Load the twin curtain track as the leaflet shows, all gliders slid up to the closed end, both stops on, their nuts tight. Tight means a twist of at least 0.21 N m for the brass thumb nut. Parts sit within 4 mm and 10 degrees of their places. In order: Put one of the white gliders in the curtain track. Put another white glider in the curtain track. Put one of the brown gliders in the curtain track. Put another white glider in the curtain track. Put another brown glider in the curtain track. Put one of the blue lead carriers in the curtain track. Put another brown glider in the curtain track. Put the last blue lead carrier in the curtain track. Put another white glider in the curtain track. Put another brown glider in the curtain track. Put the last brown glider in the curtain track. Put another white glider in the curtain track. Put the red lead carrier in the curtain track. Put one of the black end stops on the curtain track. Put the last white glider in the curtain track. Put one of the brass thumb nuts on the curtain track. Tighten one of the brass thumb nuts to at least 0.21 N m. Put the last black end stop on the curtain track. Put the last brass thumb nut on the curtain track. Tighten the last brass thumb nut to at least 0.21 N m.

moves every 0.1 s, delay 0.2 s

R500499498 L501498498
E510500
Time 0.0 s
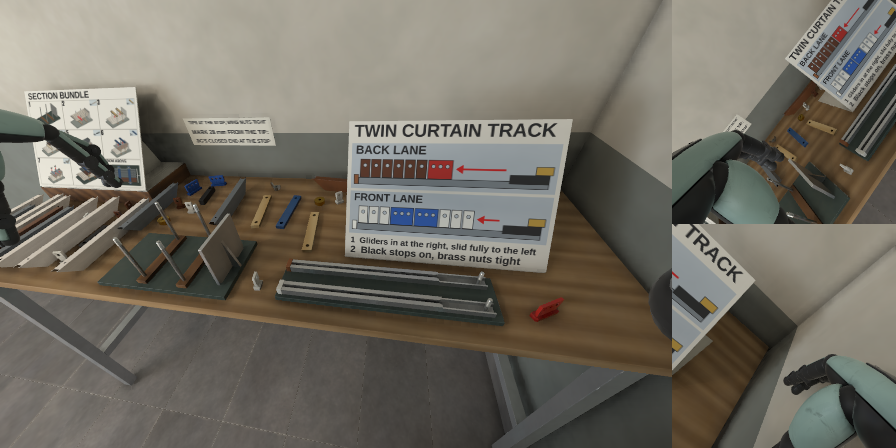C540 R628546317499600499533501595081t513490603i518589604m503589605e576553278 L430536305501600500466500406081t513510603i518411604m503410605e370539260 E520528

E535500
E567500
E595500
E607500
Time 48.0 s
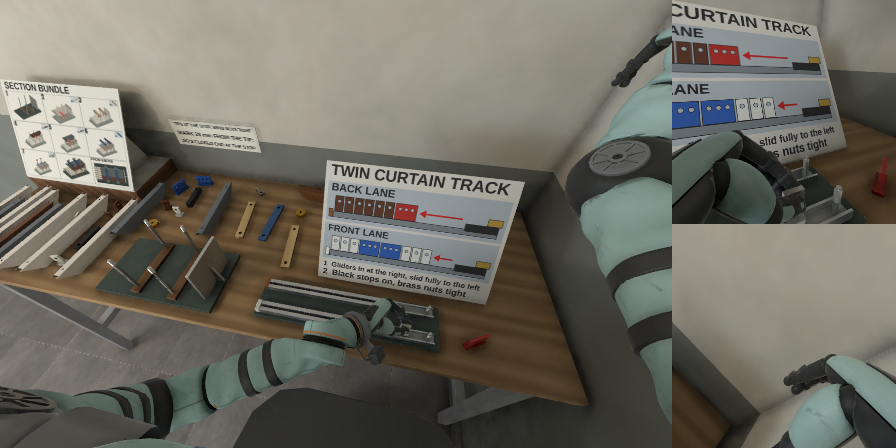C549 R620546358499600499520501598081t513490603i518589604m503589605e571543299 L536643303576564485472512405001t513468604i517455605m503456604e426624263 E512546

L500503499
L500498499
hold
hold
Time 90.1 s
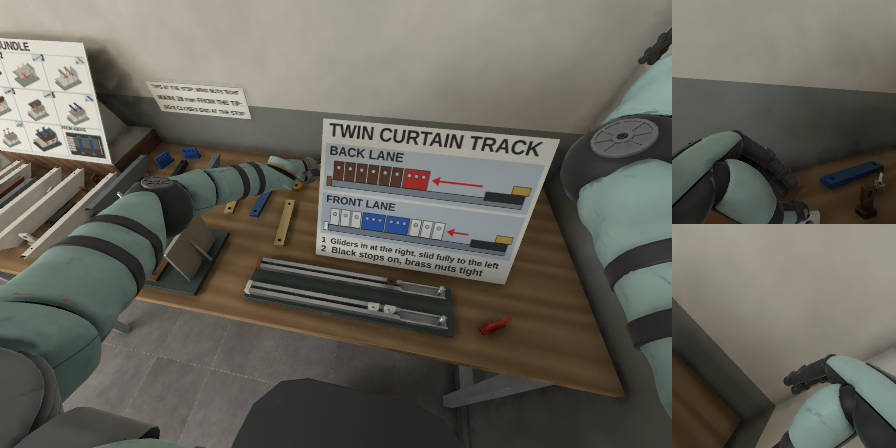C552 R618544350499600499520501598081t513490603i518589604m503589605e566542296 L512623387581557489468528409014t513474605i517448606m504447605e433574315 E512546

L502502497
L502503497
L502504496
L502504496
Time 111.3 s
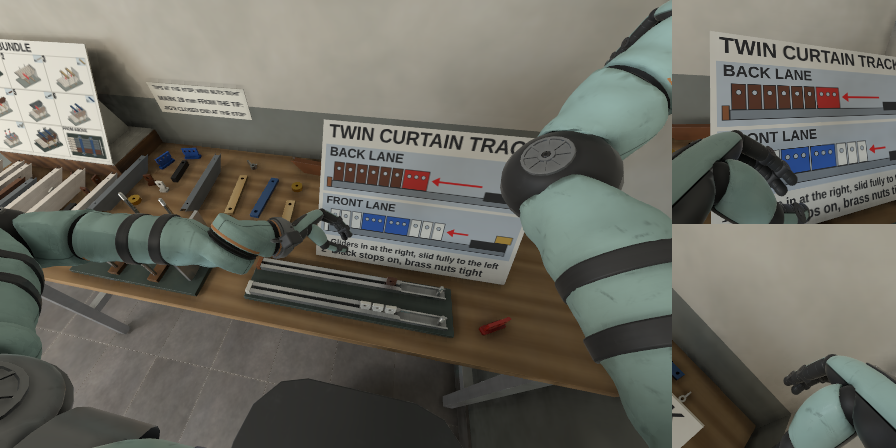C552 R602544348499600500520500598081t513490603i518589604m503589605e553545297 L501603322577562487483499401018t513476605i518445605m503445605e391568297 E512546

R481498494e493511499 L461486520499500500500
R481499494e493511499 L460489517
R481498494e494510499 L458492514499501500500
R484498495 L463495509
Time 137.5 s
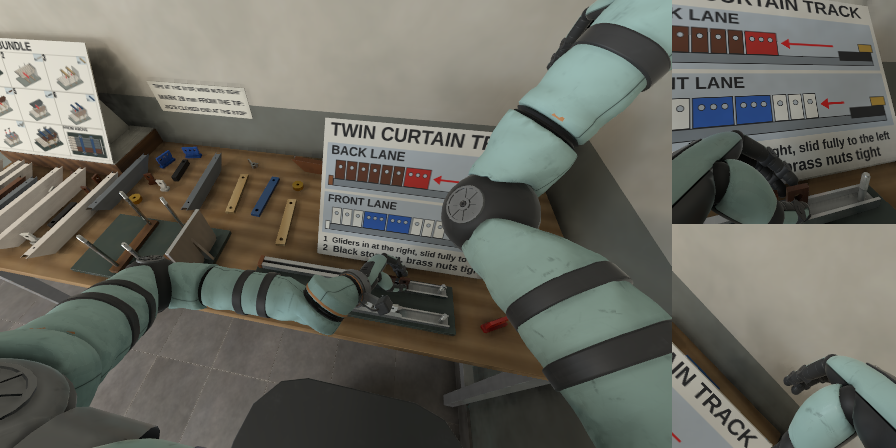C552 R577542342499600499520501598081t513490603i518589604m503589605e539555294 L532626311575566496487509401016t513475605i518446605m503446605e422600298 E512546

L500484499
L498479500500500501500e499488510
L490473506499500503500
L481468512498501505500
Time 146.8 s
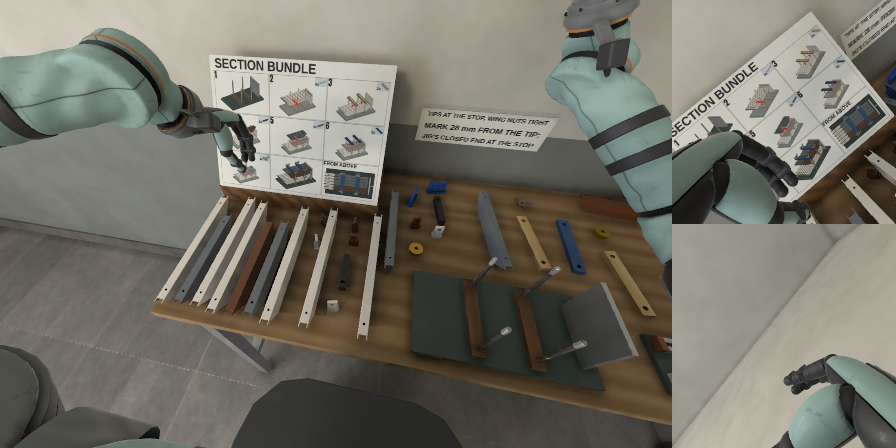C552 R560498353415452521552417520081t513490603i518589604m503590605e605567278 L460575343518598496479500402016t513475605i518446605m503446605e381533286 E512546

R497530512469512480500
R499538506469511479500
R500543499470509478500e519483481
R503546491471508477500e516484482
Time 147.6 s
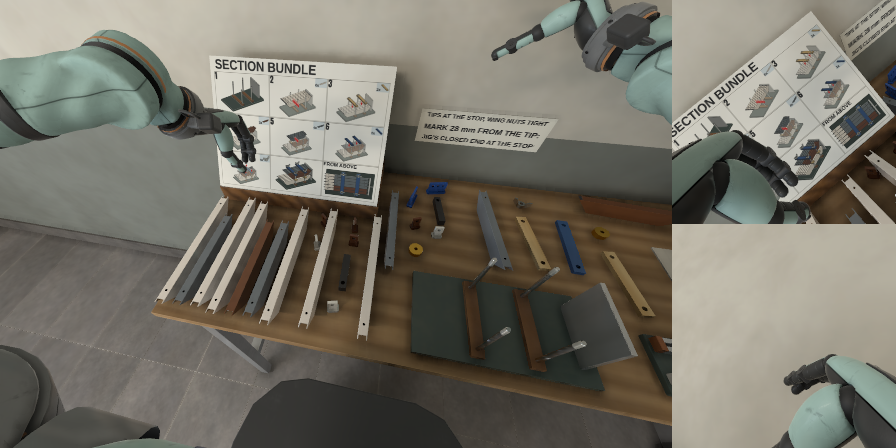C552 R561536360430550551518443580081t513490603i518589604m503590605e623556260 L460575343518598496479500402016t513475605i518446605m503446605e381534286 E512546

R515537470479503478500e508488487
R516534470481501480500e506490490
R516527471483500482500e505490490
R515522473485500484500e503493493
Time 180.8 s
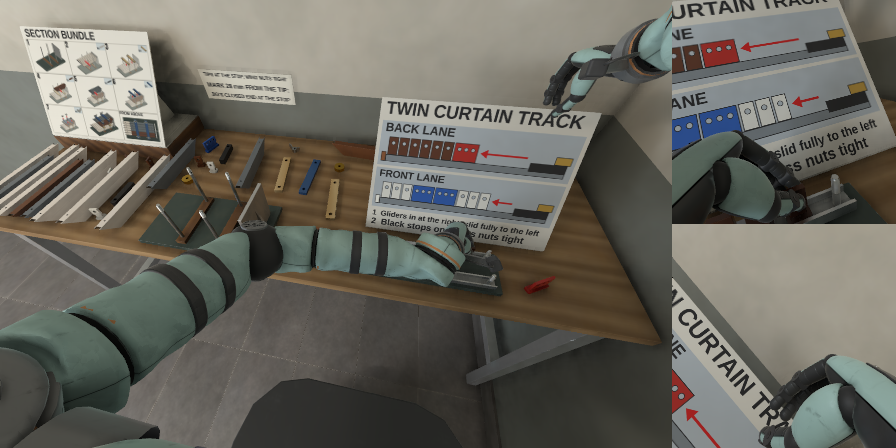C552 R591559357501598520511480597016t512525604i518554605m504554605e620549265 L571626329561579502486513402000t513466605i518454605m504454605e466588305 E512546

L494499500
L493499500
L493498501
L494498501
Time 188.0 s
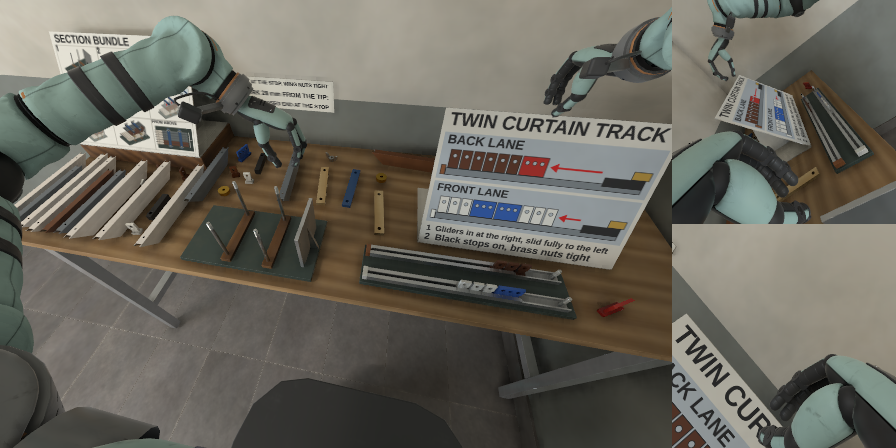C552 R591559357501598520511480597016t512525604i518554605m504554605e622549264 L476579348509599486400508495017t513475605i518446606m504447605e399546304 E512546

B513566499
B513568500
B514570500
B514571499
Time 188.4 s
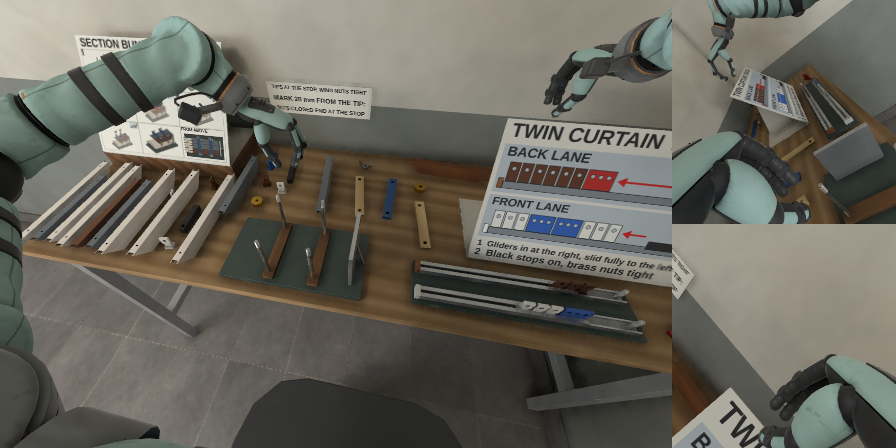C552 R591559357501598520511480597016t512525604i518554605m504554605e620549265 L476579347509598485401509495017t513475605i518446606m504447605e396546305 E512546

B514570499
B514570500
B514570500
B514568499
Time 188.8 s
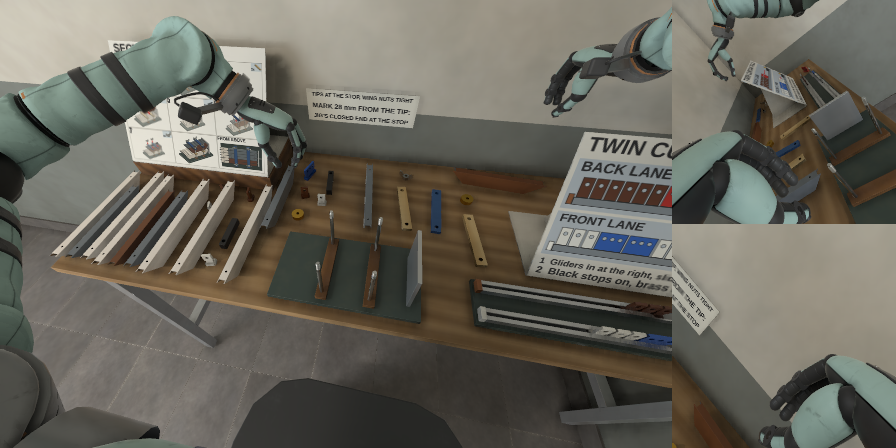C552 R591559357502598520511480597016t512525604i518554605m504554605e620549265 L476579347509598485401509495017t513475605i518446606m504447605e397546305 E512546

B513565499
B513563500
B512560500
B511557499
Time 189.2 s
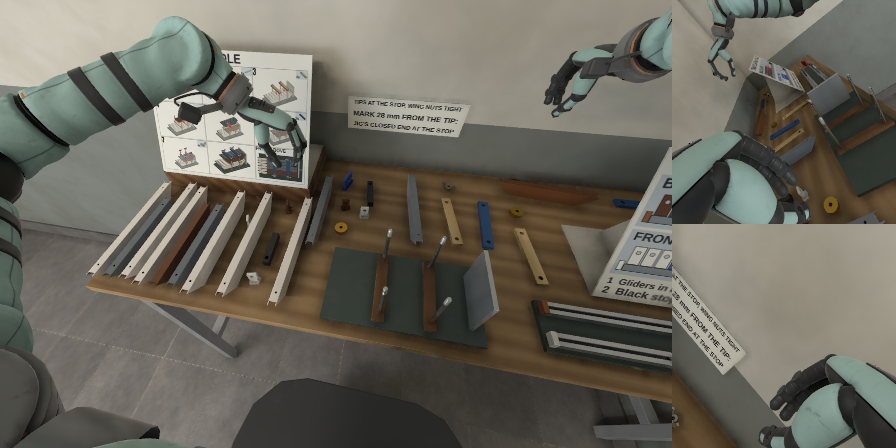C552 R591559356502598520511480597016t512525604i518554605m504554605e624549263 L476579347510598485401509495017t513475605i518446606m504447605e400546303 E512546

B510552499
B510547500
B509543500
B507537499
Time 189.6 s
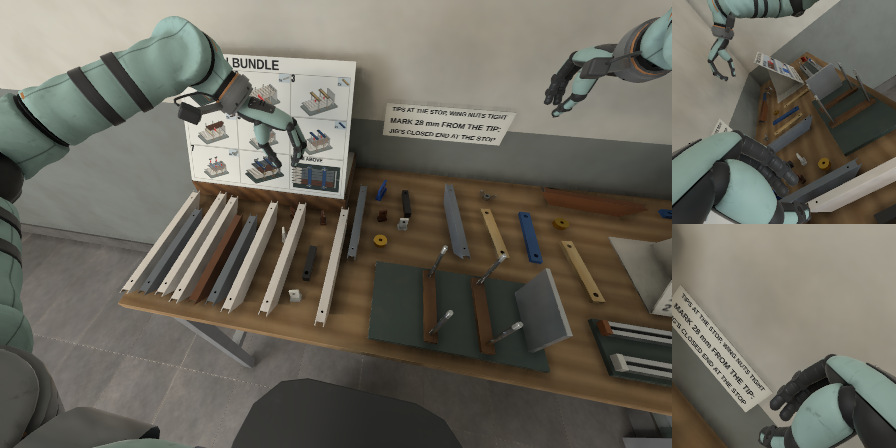C552 R591558356502598520511480597016t512525604i518554605m504554605e621549264 L476579347510598485401509495017t513475605i518446606m504447605e398546304 E512546

B506531499
B505526500
B504519500
B503513500
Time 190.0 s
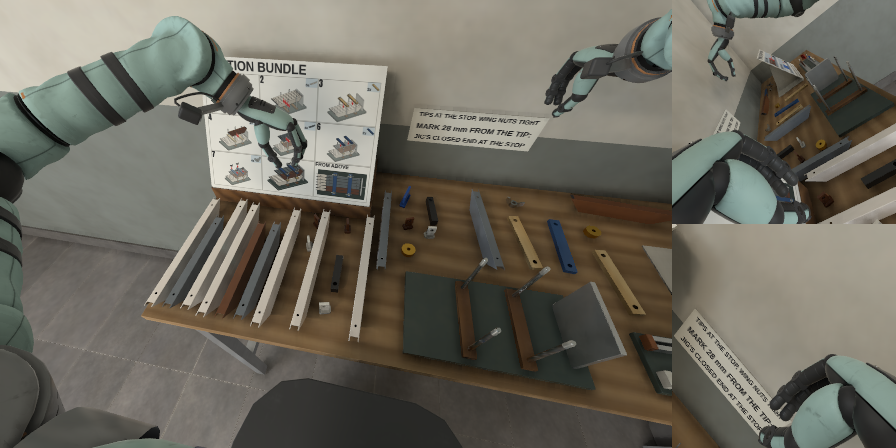C552 R591559356502598520511480597016t512525604i518554605m504554605e621549264 L477579347510598485401509495017t513475605i518446606m504447605e397546304 E512546

hold
hold
hold
hold
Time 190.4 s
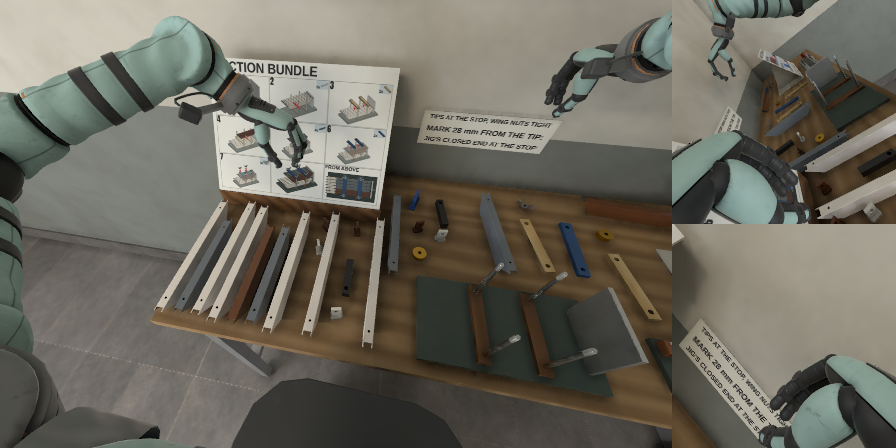C552 R591559356502598520511480597016t512525604i518554605m504554605e621549264 L477579347510598485401509495017t513475605i518446606m504447605e397546304 E512546

hold
hold
R494504501500496500500t500499500i500501500m500501500 L504503499
R490510503500492500500 L511507497
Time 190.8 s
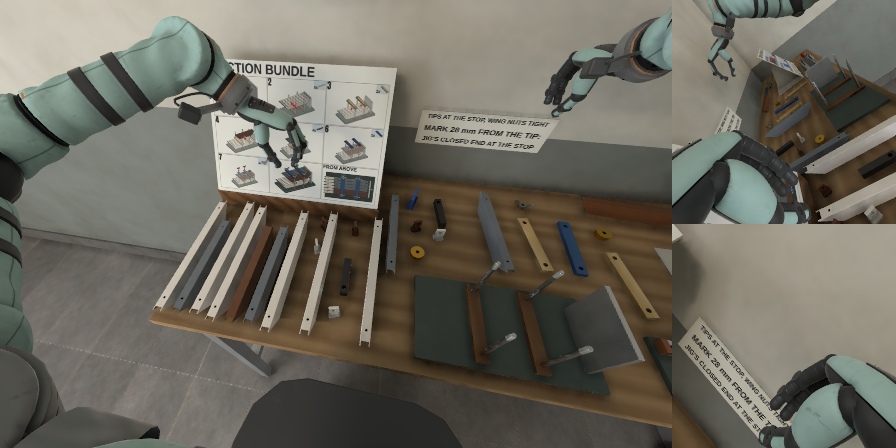C552 R591559357501598520511480597016t512525604i518554605m504554605e620549265 L476579347509598485401509495017t513475605i518446606m504447605e397546305 E512546

R486516504500488500500 L518512496500501500500
R482521505499484500500 L523516495
R479524507499482500500 L525517495500501500500
R478524507499482500500 L524517495
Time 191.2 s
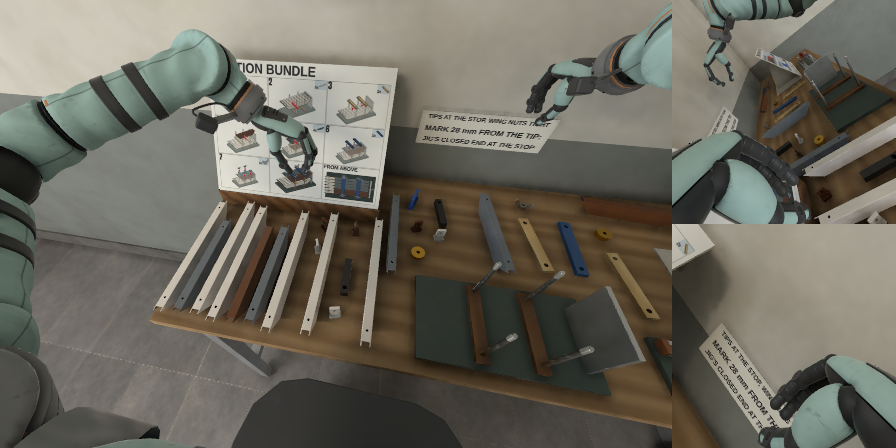C552 R585566359498598519493481598017t512525604i518554605m504555605e619554267 L483585346509598485400508496017t513475605i518446606m504447605e400550308 E512546

R478523507500483499500 L523517495500501499500
R479524507500483499500 L523517495500502499500
R479524507499482500500 L524517495
R478524507499482500500 L524517495500501500500
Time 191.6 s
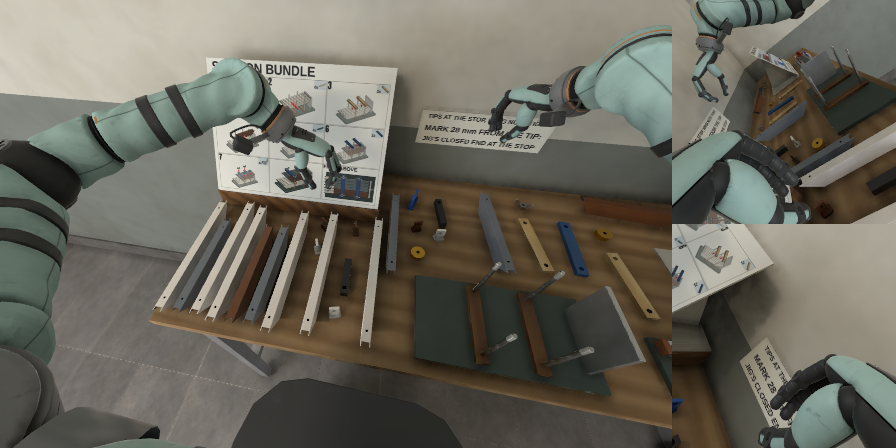C552 R576576362495598517470482594017t512525604i518554605m504555605e616560269 L493592344509598484400509497017t513475605i518446606m504447605e405554310 E512546

R478524507499483500500 L522518495
R479524506499483500500 L520517497500501500500
R478523506500483500500 L515516499
R478523507500483500500 L511515500
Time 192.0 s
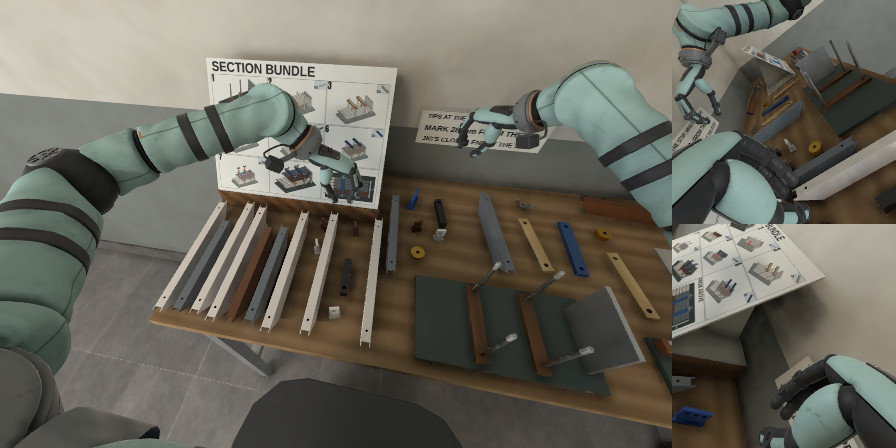C552 R567587366491599513446484583017t512525604i518554605m504555605e609566274 L503600343509598484400509499017t513475605i518446606m504447605e413559313 E512546

R480523507500485499500 L507515502
R483523506500488499500 L504514504
R487524504500493500500 L503514504
R490524503 L503514504
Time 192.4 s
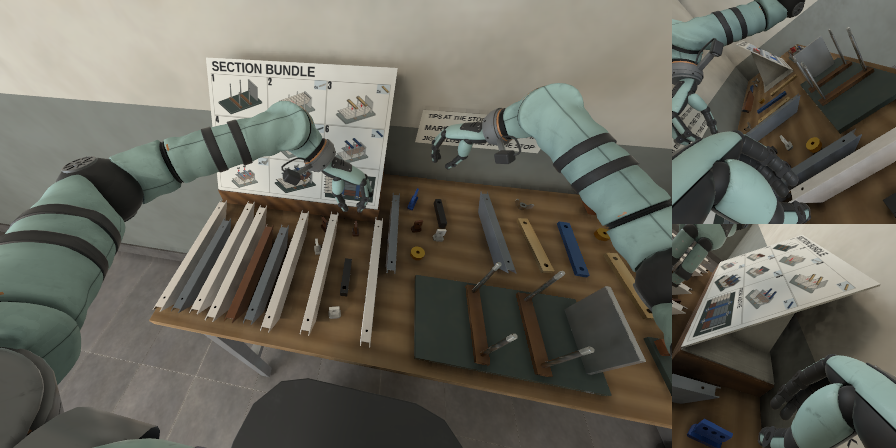C552 R557600369488599509426485566017t512525604i518554605m504555605e597572281 L508609344508598483400509500017t513475605i518446606m504447605e419565315 E512546

R492524503 L503514504
R493524503 L503514504
R493524502 L504514504
R492523502 L504514504
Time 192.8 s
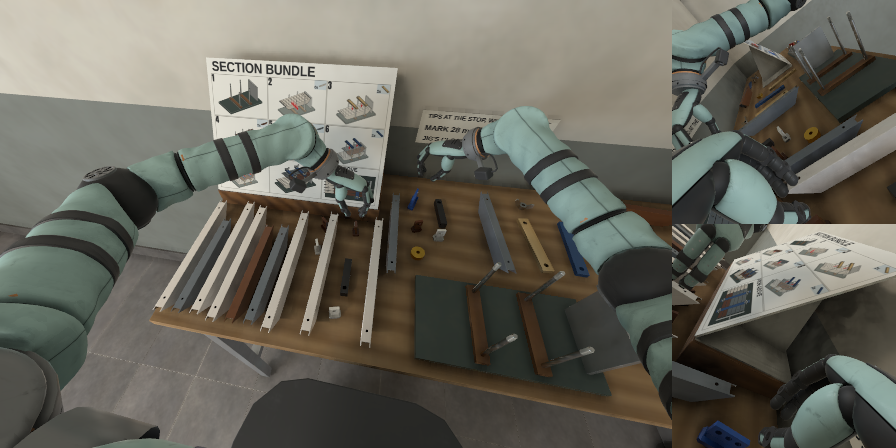C552 R554610371488599509425485564017t512525604i518554605m504555605e593576283 L509615346508598483400509500017t513475605i518446606m504447605e421568315 E512546

R493519501 L502511503
R496513500 L501507502e506502501
R498505499 L501503500
hold
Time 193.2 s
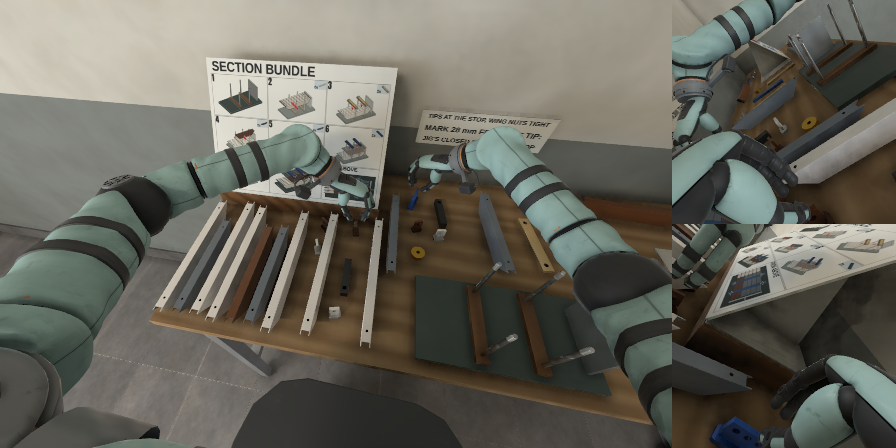C552 R551621373488599509425485564017t512525604i518554605m504555605e587580283 L510621348509598484400509500017t513475605i518446606m504447605e425572315 E512546

hold
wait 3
R501498499
hold
R501498498
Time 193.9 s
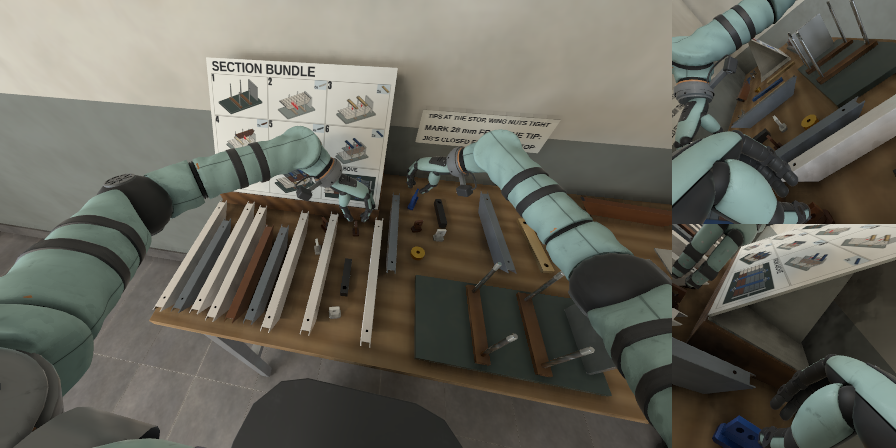C552 R551621373488599509425485564017t512525604i518554605m504555605e587580284 L511621348509598484400509500017t513475605i518446606m504447605e425571315 E512546

hold
hold
hold
R500499498 L500500499
R499502498499499499500 L499502499499500500500
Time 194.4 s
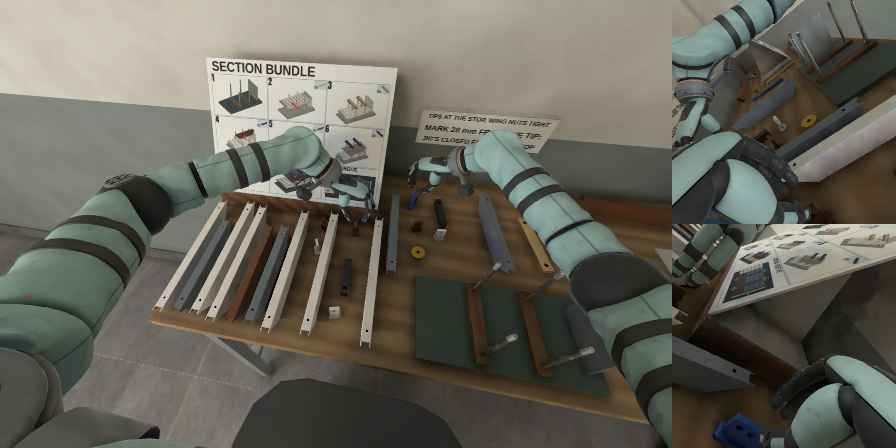C552 R551621373488599509425485564017t512525604i518554605m504555605e587580283 L511621348509598484400509500017t513475605i518446606m504447605e425571315 E512546

R499504497 L499504500498500500500
R499504497499499499500 L500505500498500500500
R499503498499498499500 L500504499498500501500
R498503498499498499500 L499504499
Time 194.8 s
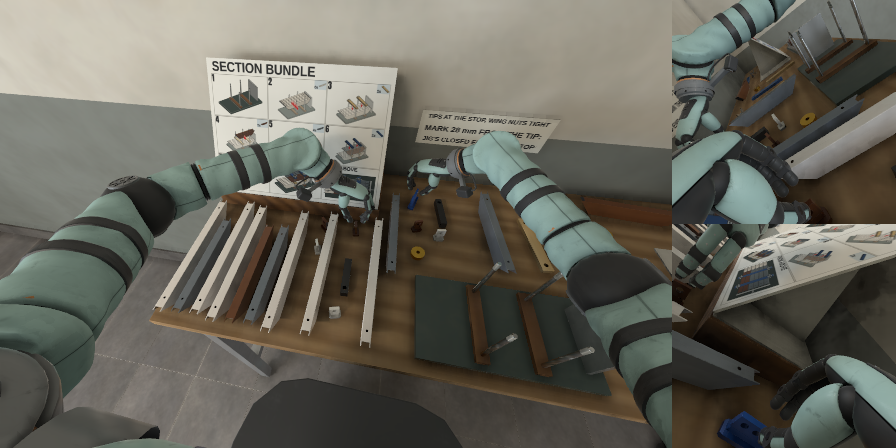C552 R551623372489599508424487564017t512525604i518554605m504555605e586580284 L511624349509598481400509500017t513475605i518446606m504447605e426573315 E512546

R499503497 L500504499499500500500
R500503498500499499500 L500504499499501500500
R500504498 L500504499
R499504498500500499500 L500504499499500500500
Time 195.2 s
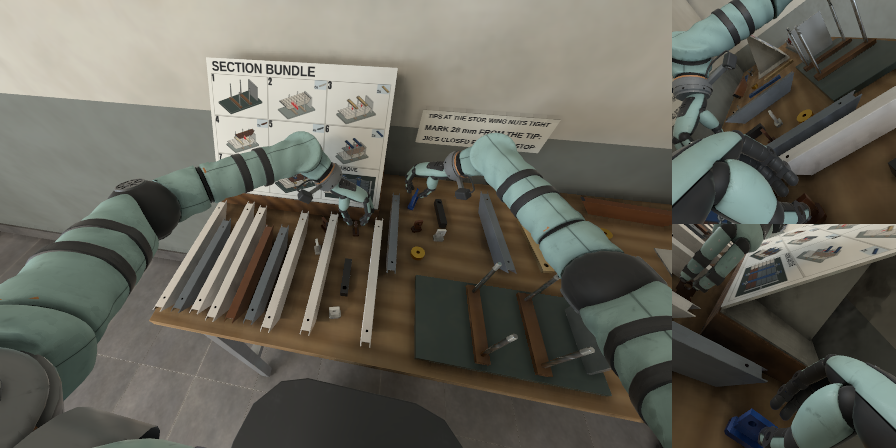C552 R551625372490599507422488562017t512525604i518554605m504555605e584580285 L510626349508597479400508500017t513475605i518446606m504447605e428574314 E512546

R499503498 L499503499
R500503498 L499503499
R500503498 L500504498
R500503498 L500503498
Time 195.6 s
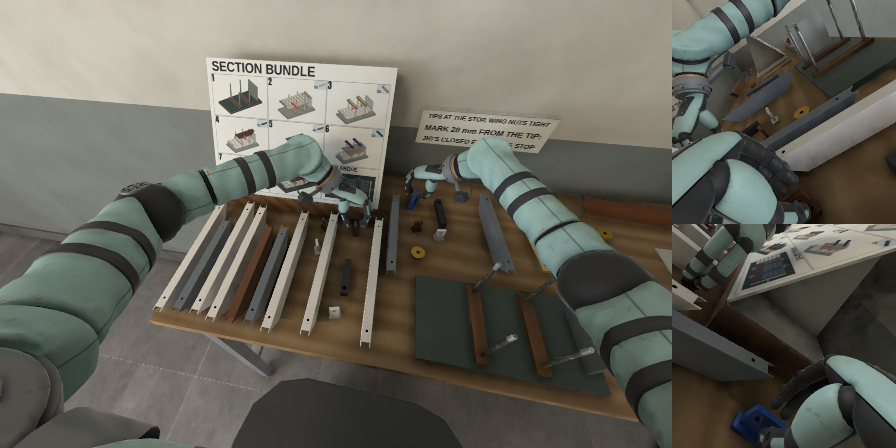C552 R551627372491599506422489562017t512525604i518554605m504555605e583580285 L510628349508597478400508500017t513475605i518446606m504447605e428575314 E512546

L500502499
R500499498
hold
hold
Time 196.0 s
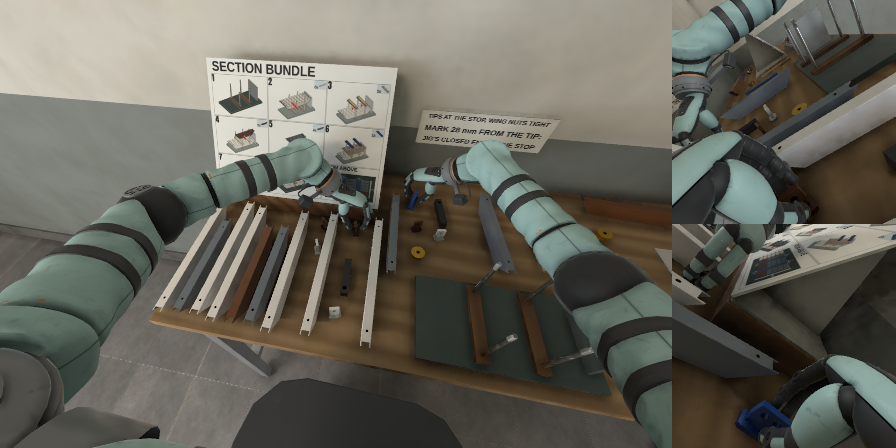C552 R551629372491599506422489562017t512525604i518554605m504555605e583581285 L510630349508597478400508500017t513475605i518446606m504447605e429576314 E512546

Rt500503500i500497500m500498500 Lt500495500i499503500m500503500
Rt500505500i500495500m500495500 Lt500493500i499506500m500505500
Ri500495500 Lt500493500m500505500
Rt500504500i500494500m500495500 Lt500493500i500506500m500505500
Rt500504500i500494500m500495500 Lt500494500i500506500m500505500
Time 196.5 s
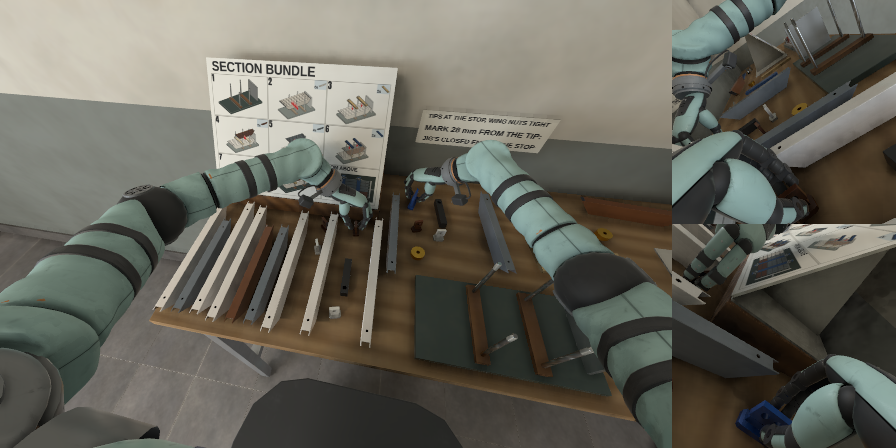C552 R551629372491599506422489562010t512528604i518550606m504551605e583581285 L510630349508597478400508500007t513470605i517450606m504451605e429576314 E512546

Rt500504500i500494500m500495500 Lt500497500i500506500m500505500
Rt500505500i499494500m500495500 Lt500495498i500503498m500501499
Rt500503499i499497499m500499499 Lt500490496i500505497m500501498
Rt501507497i499495497m500499498 Lt501487495i500506497m500502498
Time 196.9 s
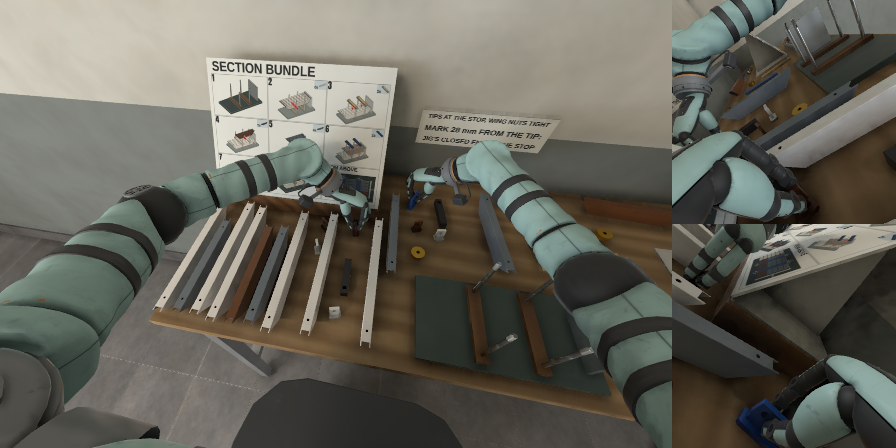C552 R551629372491599506422489562003t512531605i518546606m504546606e583581285 L510630349508597478400508500002t513468606i518454606m504454606e429576314 E512546

Rt501510496i499494497m500498498
Ri500496497 Lt501490496i499507497
Li499508497
hold
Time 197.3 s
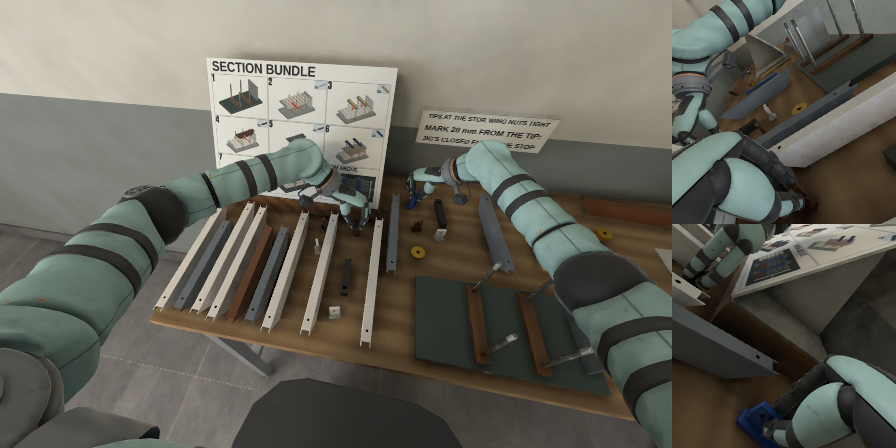C552 R551629372491599506422489562001t512531604i517544606m503546604e583581285 L510630349508597478400508500000t513466605i518453606m503453605e429576314 E512546

hold
hold
hold
R500494498 L500493498
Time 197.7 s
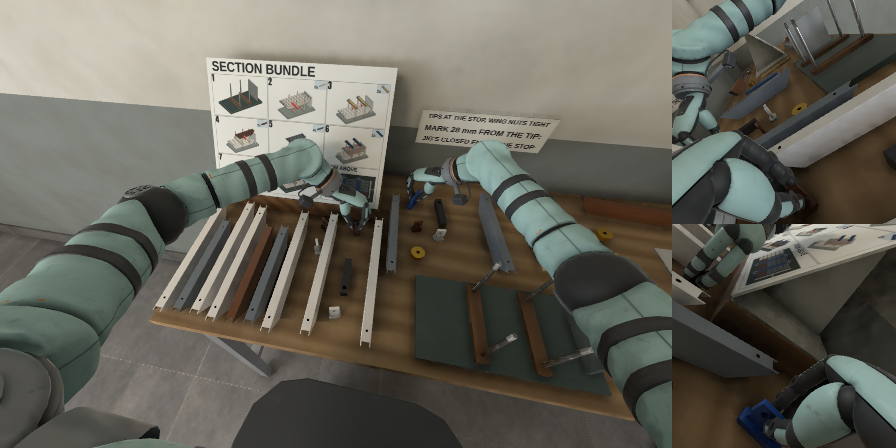C552 R551629372491599506422489562001t512532604i518545605m503546605e583581285 L510630349508597478400508500000t513466604i518453606m503453605e429576314 E512546

R500489498 L499487497
R500483497 L499481497
R500478496 L499476497
R501476496t501505499i499496499 L499473496500499500500
